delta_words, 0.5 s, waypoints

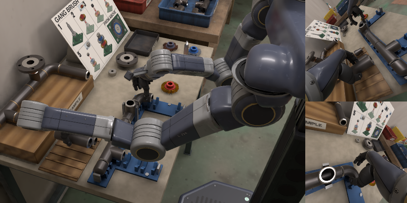R -23 811 894, 1 100 -1, -46 2 89, 48, tips 15 15 124, 24 78 125, 7 79 125, -10 40 66, -22 39 59. L -237 794 655, 0 100 0, -32 0 -95, 33, tips 15 -23 124, 24 -71 125, 7 -71 125, -10 -43 56, -22 -41 51. Base. Camera 880, 2 69 72, 100 -2 0

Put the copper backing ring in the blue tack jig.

R right 17 up 29 away 69 ccw 12 close 6t500505500i500497500m500498500r500500500l500500500 L right 76 up 17 away 9 tipaway 0 close 14t502477493i499512497m499510497r500501500l501501501 B500500500
